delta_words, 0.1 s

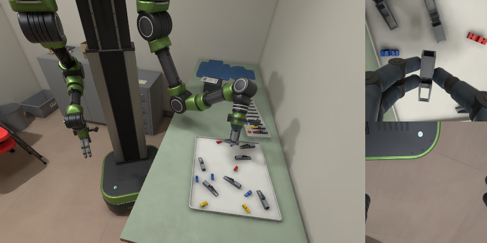R -531 824 777, 7 99 -13, 33 -15 -93, 126, tips 0 -75 146, 12 74 147, -12 74 147. L 246 565 595, 6 100 0, -35 2 -94, 10, tips 0 15 145, 12 -13 147, -12 -13 146. Base. Camera 1476, 2 62 79, 100 -3 0

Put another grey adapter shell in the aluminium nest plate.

R right 0 tipaway 0t500500500i500500500m500500500 L right 52 up 12 away 54 tipnear 1 ccw 7 tipright 2 close 10t500492496i500507497m500507497
